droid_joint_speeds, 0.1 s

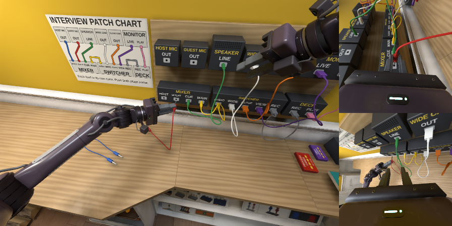R joints 120 74 -76 118 -79 18 -24, 487 -225 464, 57 42 -71, -2 -86 -52, 30. L joints 45 36 -54 88 -25 21 -42, 599 -36 235, 32 -94 -8, 1 9 -100, 12. Torso joints 740. Base. Head -2 44. Camera 137 -4 654, 72 -3 -70, -4 -100 0

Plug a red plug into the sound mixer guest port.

[0.00, 0.00, 0.00, 0.01, 0.00, 0.00, 0.00, 0.73, -0.02, -0.04, 0.01, -0.05, 0.07, 0.01, -0.04, 1.00, 0.001, 0.000, 0.000, 0.00, 0.00, 0.00]
